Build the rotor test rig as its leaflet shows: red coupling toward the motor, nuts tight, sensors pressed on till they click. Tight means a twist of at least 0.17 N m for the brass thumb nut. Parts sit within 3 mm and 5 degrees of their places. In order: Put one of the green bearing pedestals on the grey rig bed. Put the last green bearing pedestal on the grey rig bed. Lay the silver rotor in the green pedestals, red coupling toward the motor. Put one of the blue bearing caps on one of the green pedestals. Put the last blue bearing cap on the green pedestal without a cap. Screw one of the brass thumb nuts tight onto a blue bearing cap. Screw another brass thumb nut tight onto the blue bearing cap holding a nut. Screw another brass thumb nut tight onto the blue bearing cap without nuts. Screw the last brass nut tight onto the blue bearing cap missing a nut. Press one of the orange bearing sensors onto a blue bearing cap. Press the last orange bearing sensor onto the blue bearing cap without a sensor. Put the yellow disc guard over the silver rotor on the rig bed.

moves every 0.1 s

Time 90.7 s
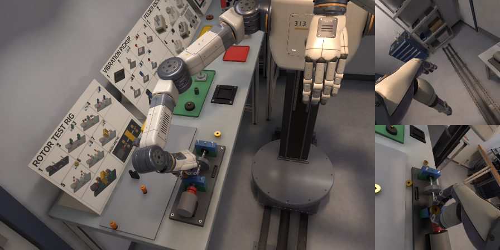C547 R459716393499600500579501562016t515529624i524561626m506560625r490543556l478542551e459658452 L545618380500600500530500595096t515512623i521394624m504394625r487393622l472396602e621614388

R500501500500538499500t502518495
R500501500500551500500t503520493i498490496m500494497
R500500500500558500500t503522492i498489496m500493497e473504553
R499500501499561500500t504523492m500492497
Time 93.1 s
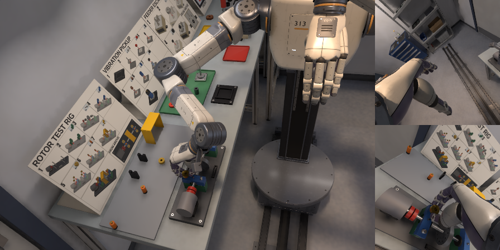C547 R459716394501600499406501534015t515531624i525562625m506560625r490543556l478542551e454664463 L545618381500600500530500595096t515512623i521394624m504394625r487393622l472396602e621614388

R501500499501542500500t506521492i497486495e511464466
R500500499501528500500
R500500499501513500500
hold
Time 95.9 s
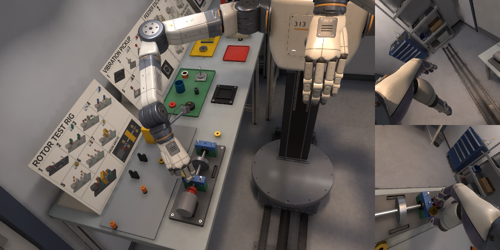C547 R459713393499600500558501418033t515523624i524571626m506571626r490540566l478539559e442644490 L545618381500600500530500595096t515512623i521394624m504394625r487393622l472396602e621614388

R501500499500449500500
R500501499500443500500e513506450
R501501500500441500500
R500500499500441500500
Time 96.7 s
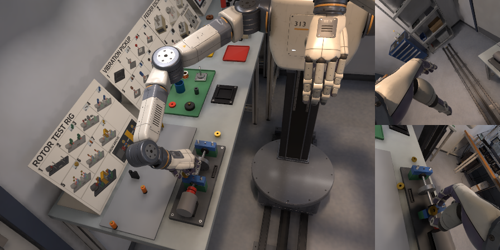C547 R459714393501600499585499552033t515523624i524571626m506571626r490540566l478539559e456649453 L545618380500600500530500595096t515512623i521394624m504394625r487393622l472396602e621614388

R499503501501483502500e509497487
hold
hold
hold
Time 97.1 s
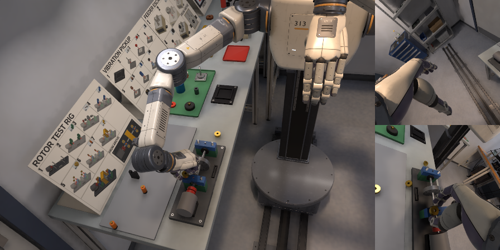C547 R459715393500600500576500565033t515523624i524571626m506571626r490540566l478539559e459648450 L545618381500600500530500595096t515512623i521394624m504394625r487393622l472396602e621614388

R500501499t500504501i500494500m500495500
R500502499
R500503500500502500500t500505500i500494500m500494500
R500502501500504500500t500506500i500494500m500494500
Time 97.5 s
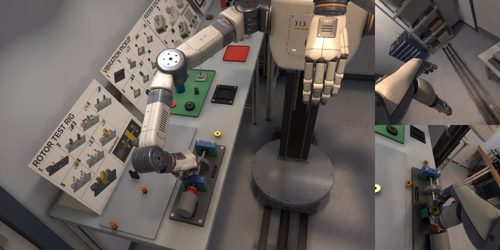C547 R459716393500600500577500564024t515527625i524565626m506566626r490540566l478539559e459649450 L545619380500600500530500595096t515512623i521394624m504394625r487393622l472396602e621614388

R500501501500507500500t500506500i500494500m500494500
R500500500500511500500t500500499i500494500m500494500
R500500500500520500500t500500499i500499499m500494499
R500501500500529500500t501510498i499496499m500497499
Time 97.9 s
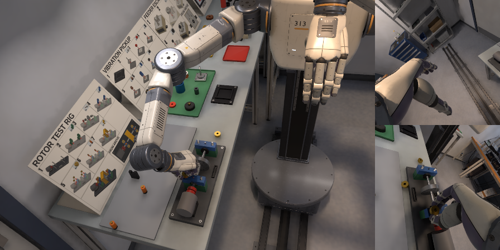C547 R459716393499600500586500551019t514526625i524561626m506560626r490540566l478539559e457649453 L545618380500600500530500595096t515512623i521394624m504394625r487393622l472396602e621614388

R499501500500543500500t502520495i499492497m500495497r500500498l501500498e479497535
R499500500499556500500t503527492i498488496m500491495r500500497
R499500501499563499500t504527491i498487496m499490495r500500497l501501497
R500500502499564499500t505525491i497487495r500500497e475494561
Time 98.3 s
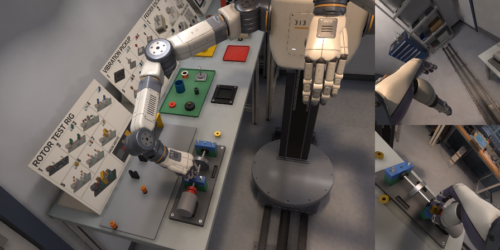C547 R459716393499600501599501483015t513530624i524560626m506560625r490540563l479539557e447648470 L545619380500600500530500595096t515512623i521394624m504394625r487393622l472396602e622613387

R500500501499560499500r500500497l500500498
R501500501499555500500r500500497l500500498e488487546
R501499501499547500500
R501500501499540500500t506524492r500501497l500501498
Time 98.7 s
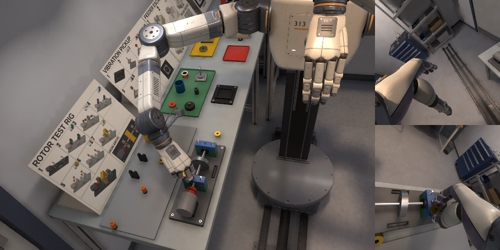C547 R459716393499600501560501420015t513531624i524561626m505560625r490540560l479540554e442644488 L545618381500600500530500595096t515512623i521394624m504394625r487393622l472396602e621613388

R502500501499535500500e498488515 Le499501500
R502500501500532500500
R502500501500531500500t507524492i498486495r500501498l500501498
R502500501500531500500e500490503
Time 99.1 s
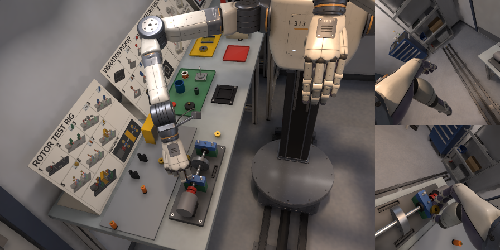C547 R459716393500600501517501401015t513531624i524561626m505560625r490541558l478541552e441640493 L545619380500600500530500595096t515512623i521394624m504394625r487393622l472396602e621614388

R502500501500531500500
R503500500500531500500m501489495r499501499
R503500500500535500500
R503500500500541500500
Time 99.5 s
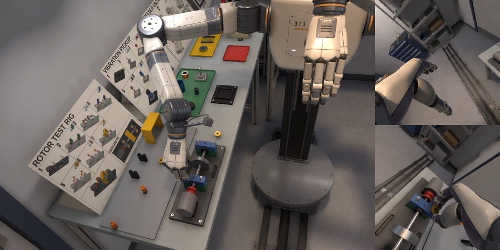C547 R458716393500600500473501404015t513531624i525561626m506560625r490542556l478542551e442639492 L545619380500600500530500595096t515512623i521394624m504394625r487393622l472396602e621614388

R503500500500547501500
R504500499500554501500e508500460
R503500499500560501500e513499448
R503500498500564500500
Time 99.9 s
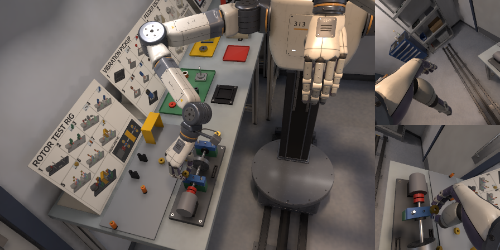C547 R458716394501600500416500445015t514531624i525561626m507560625r490542556l478542551e444640478 L545618381500600500530500595096t515512623i521394624m504394625r487393622l472396602e621614388

R503500498501564500500t507524492i496485495r500501500
R502500498501564500500e524508446
R502500497501564501500
R501500497501557501500
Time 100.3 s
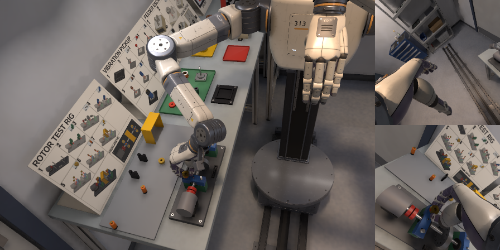C547 R459716394500600499405501530015t515530625i524561626m507560625r490543556l478542551e452643459 L545618381500600500530500595096t515512623i521394624m504394625r487393622l472396602e621614388

R501501497501547500500
R501500498501530500500
R500500498
R500500498500503500500
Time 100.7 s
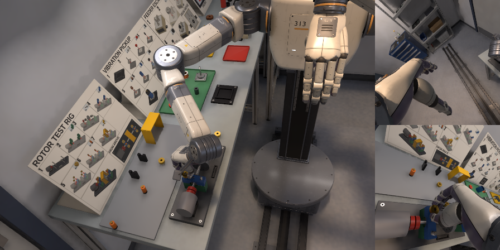C547 R459716394500600500427500569015t516531625i524562626m507560625r490543556l478542551e457647452 L545618381500600500530500595096t515512623i521394624m504394625r487393622l472396602e621614388

hold
hold
R499499498500498500500t503515496i499490497m499494498
R499497498500495500500t500503500i500498500m500499500
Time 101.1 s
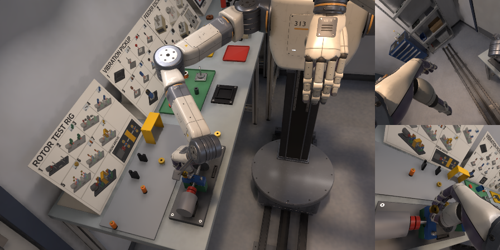C547 R459716394500600500427500569015t516530625i524562626m507560625r490543556l478542551e457647452 L545618381500600500530500595096t515512623i521394624m504394625r487393622l472396602e621614388

R499494498500487500500t500498500i500502500m500502500e496491505
R500493498500476500500t500497500i499504500m501504500e493487509
R500493498500461500500t500493499i500508499m500508499r500499501l500499501e487486520
R500496500500449500500t499493499i499509498m500509499r500498504l500500503e482489530
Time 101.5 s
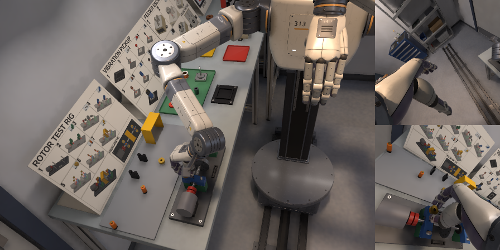C547 R459714393500600500410500543025t516526625i524567626m507565625r490543556l478541551e454643456 L545619380500600500530500595096t515512623i521394624m504394625r487393622l472396602e621614388

R500497500500442500500t499496500i500506499m499509500r500499503l501498505e479489538
R500500501500441500500i500501500m500503500r500499506l500499503
R500500501500441500500t500501500r500499505l501498503
R500501501500440500500i500498500m500498500r500499505l501499503e483496551
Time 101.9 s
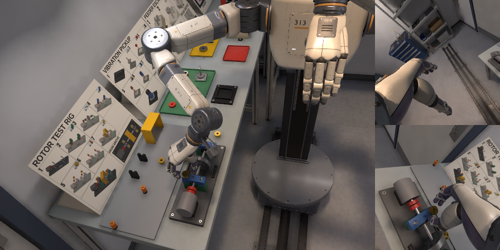C547 R459713393500600501406501465034t515522625i524572626m507572625r490540563l478540556e446640473 L545618381500600500530500595096t515512623i521394624m504394625r487393622l472396602e621614387

R500500500499440500500r500500502
R500500500499442500500r500500502l500500502
R499499501499449500500e494496535 Le500500500
R498500501499456500500l500500501
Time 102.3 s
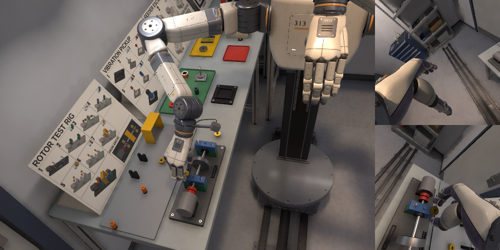C547 R460714394499600501459501409032t515523624i524571625m506571625r490540566l478539559e442639490 L545618381500600500530500595096t515512623i521394624m504394625r487393622l472396602e621614388

R499499500499461499500
R499501499500464499500
R498499499500467499500
R498500499500468500500
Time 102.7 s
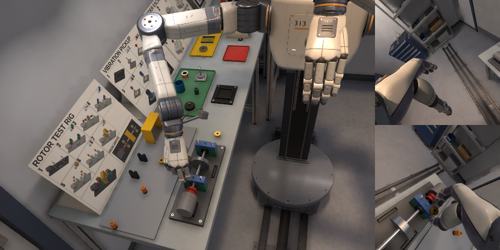C547 R459713394500600501508501400032t515523624i524571625m506571625r490540566l478539559e442638493 L545618380500600500530500595096t515512623i521394624m504394625r487393622l472396602e621614388

R499500499500467500500
R500500499500466500500
R500500500500464500500
R500500500499461500500
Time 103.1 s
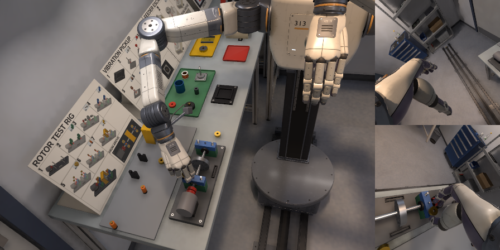C547 R459713393499600501552501415032t515523624i524571625m506571625r490540566l478539559e442641490 L545618381500600500530500595096t515512623i521394624m504394625r487393622l472396602e621614388

R500500500500454500500
R500500500500447500500
R501500499500442500500e515508449
R501501499500439500500
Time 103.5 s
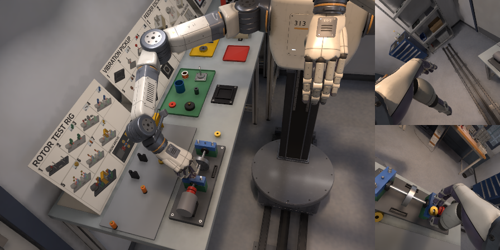C547 R459713394500600499595500469032t515523624i524571625m506571625r490540566l478539559e445645475 L545618381500600500530500595096t515512623i521394624m504394625r487393622l472396602e621614388

R500502499501440500500
R500503500501441501500e529503444
R500504500501447501500
R500505500501457501500
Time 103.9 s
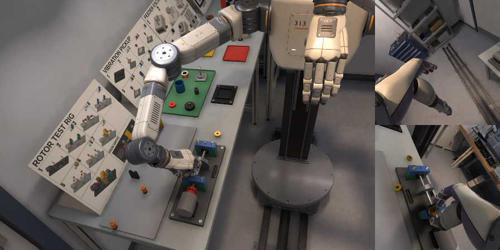C547 R459714393501600499589500545032t515523624i524571625m506571625r490540566l478539559e455647455 L545618380500600500530500595096t515512623i521394624m504394625r487393622l472396602e621614387

R500505501501474501500
hold
R498500501501498502500
hold
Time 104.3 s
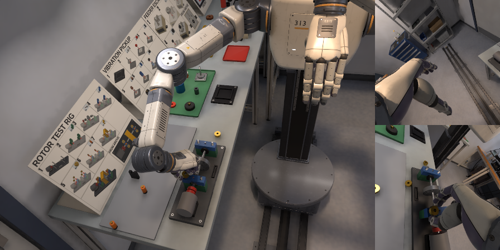C547 R459715393500600500576500565032t515523624i524571625m506571625r490540566l478539559e459648450 L545618381500600500530500595096t515512623i521394624m504394625r487393622l472396602e621614387

hold
R500501500t500505500i500495500m500495500
R500502500
R500502500500502500500t500505500i500495500m500495500
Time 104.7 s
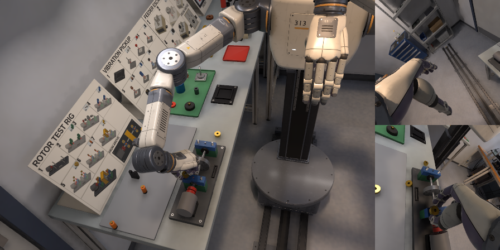C547 R459715393500600500576500565026t515526625i524567625m506567625r490540566l478539559e459648450 L545618380500600500530500595096t515512623i521394624m504394625r487393622l472396602e621614387

R500502500500504500500t500499500i500495500m500495500
R500501500500507500500i500495500m500495500
R500501500500511500500i500495500m500495500
R500500500500519500500i500494500m500495500
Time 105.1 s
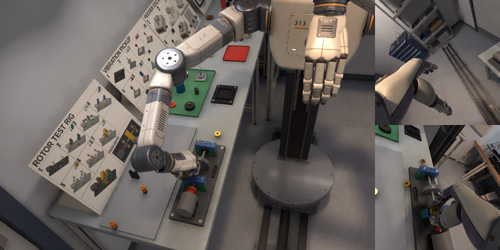C547 R459716393500600500582500557021t515526625i524562626m506562625r490540566l478539559e458649451 L545618380500600500530500595096t515512623i521394624m504394625r487393622l472396602e621614387

R499500500499529500500t500504499i500498499m500499499e484498522
R499500500499544500500t501513497i499495498m500495497r500500498l501500498
R499500500499556500500t502521494i498492496m499491495r500500497e472494551
R499499500499563499500t502522493i498490496m499489495r500500497l501501497
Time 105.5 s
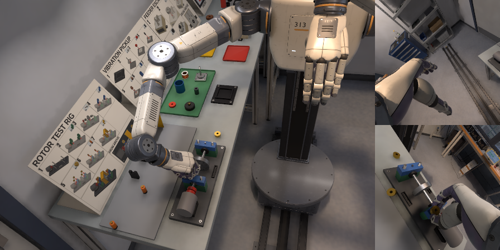C547 R459716393499600501600501506017t515529624i524560625m506561625r490540564l479539558e450648464 L545618380500600500530500595096t515512623i521394624m504394625r487393622l472396602e621614388

R499499500499564499500i498489496r500500497
R500499500499560499500r500500497l501500498e483490555
R500499500499556500500r500500497l500500498
R500499500499549500500m500489495r500500497l500500498e493483534 Le500499500
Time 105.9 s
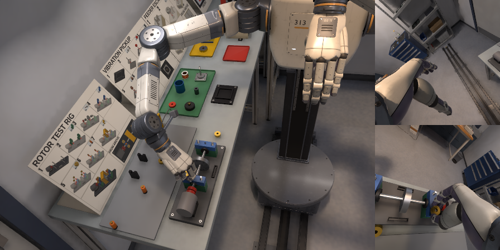C547 R459716393499600501571501430015t514530624i524560625m506561625r490540561l479539555e443644485 L545618381500600500530500595096t515512623i521394624m504394625r487393622l472396602e621613387

R500499501499540500500
R500499501499534500500t504520493r500501497l500501498
R500500501499531500500e499487509 Le500500501
R500500501499530500500
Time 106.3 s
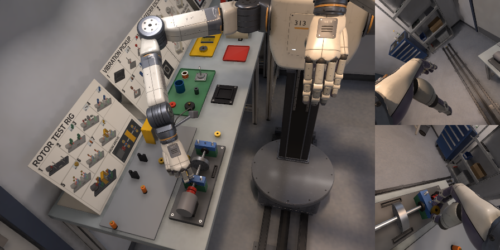C547 R459716393500600501528501404015t514530624i524560625m506561625r490541558l478540553e442639492 L545619380500600500530500595096t515512623i521394624m504394625r487393622l472396602e621614387

R501499501500529500500t504520494r500501498l500501499
R501500501500529500500e501493497
R501500501500530500500
R501500501500532500500i497488496m499488495r500502499l500501499
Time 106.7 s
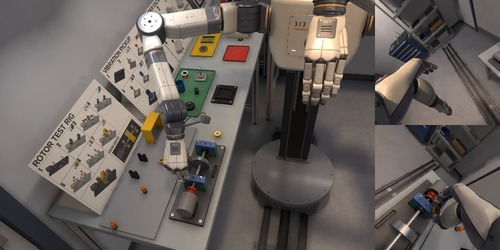C547 R459716393500600500488500401015t514530624i524560625m506561625r490542556l478541552e442636491 L545619380500600500530500595096t515512623i521394624m504394625r487393622l472396602e621614388

R501500501500538500500
R501500501500545501500
R501500500501552501500e507500464
R501500500501558500500
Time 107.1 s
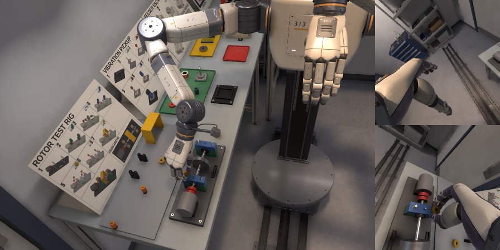C547 R459716393501600500434500425015t515531624i524561626m505561625r490543556l478542551e443637483 L545618381500600500530500595096t515512623i521394624m504394625r487393622l472396602e621614388

R501500500501563500500e516500447
R501500501501564501500
R501500500501565501500e524507446
R501500500501564501500
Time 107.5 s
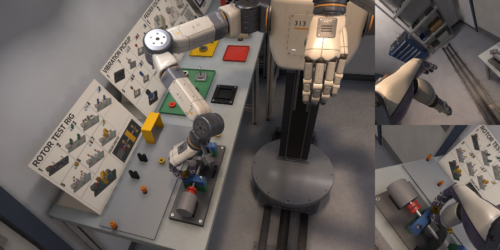C547 R459716393501600499400501502015t515530624i524560625m505560625r490543556l478542551e450639463 L545619380500600500530500595096t515512623i521394624m504394625r487393622l472396602e621614388

R502500500501559500500e522511461
R502500500501550500500
R502500500501535500500
R502500500501518500500
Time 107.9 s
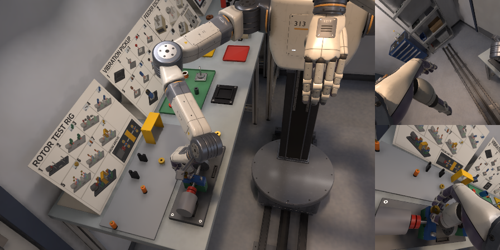C547 R459716393500600500425500566015t515530624i524561626m505560625r490543556l478542551e457643452 L545619380500600500530500595096t515512623i521394624m504394625r487393622l472396602e621614388

hold
hold
R502498500500498500500t501515495i498490496m500493497
R501496500500495500500t500505499i499496499m500497499
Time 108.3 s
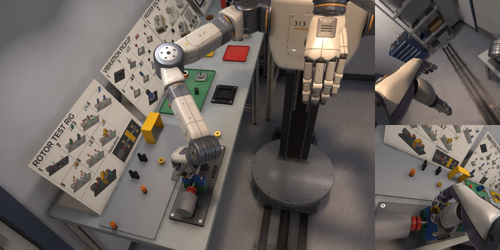C547 R459716393500600500428500569015t516530624i524561626m505560625r490543556l478542551e457644451 L545619381500600500530500595096t515512623i521394624m504394625r487393622l472396602e621614388

R501494500500486500500t500499500i500501500m500501500
R501492500500476500500t500497500i500503500m500503500e493489511
R501492500500461500500t500495500i500504500m500505500e488486518
R500495500500449500500t499492500i500509499m501509499r500498504l501498503e483486528
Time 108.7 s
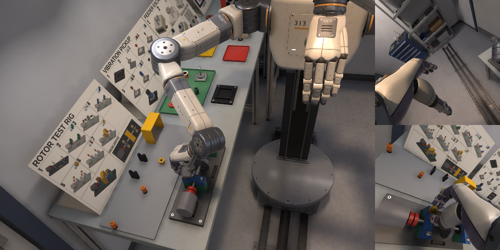C547 R459714393500600500410500543022t516527624i524564626m505564625r490543556l478542551e454640456 L545618380500600500530500595096t515512623i521394624m504394625r487393622l472396602e622613388

R500499501500443500500t499496500i500507500m501507500l501497505e480488537
R499499500500441500500i500504500r500498507l500499503
R499500501500441500500r500500504l501498503
R500500501500442500500r500500502l501498503e482499550
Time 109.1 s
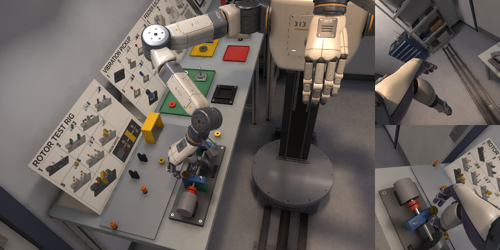C547 R459713393500600501406500465033t515523624i524571626m506570625r490541562l478540555e446637472 L545618380500600500530500595096t515512623i521394624m504394625r487393622l472396602e621614388

R500500501499441500500r500500502
R500500500499442500500l500500502
R499501500499448500500r499500502e494497534
R498500499499457499500r500500502
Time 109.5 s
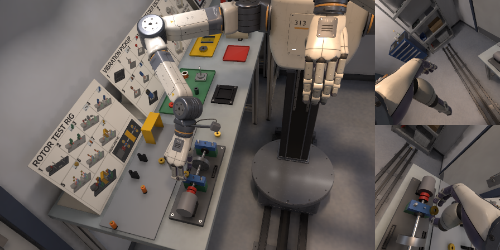C547 R460714394499600501459501409033t515523624i524571626m506571625r490541564l479538558e442636489 L545619381500600500530500595096t515512623i521394624m504394625r487393622l472396602e622613388

R498500499500463499500l500501501
R498500500500466499500
R499499499499468500500
R499500500499469500500e499509502
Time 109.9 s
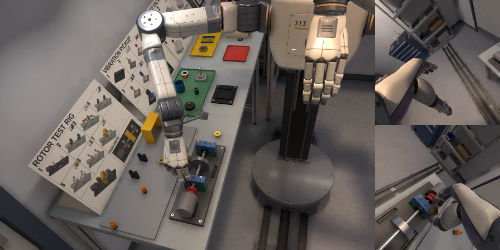C547 R459713393500600501507501400033t515523624i524571626m506571625r490541566l479539559e442635492 L545618380500600500530500595096t515512623i521394624m504394625r487393622l472396602e622613388

R499500500500470500500
R499501501500467500500e499520495
R500500500500463500500
R500501500500459500500
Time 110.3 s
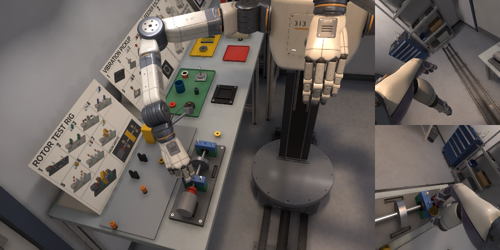C547 R459714394500600501550501413033t515523624i524571626m506571625r490541566l479539559e442642491 L545619381500600500530500595096t515512623i521394624m504394625r487393622l472396602e621614388

R500499499500453500500
R501500499500446500500
R501500499500442500500
R501501499500440500500e520506443
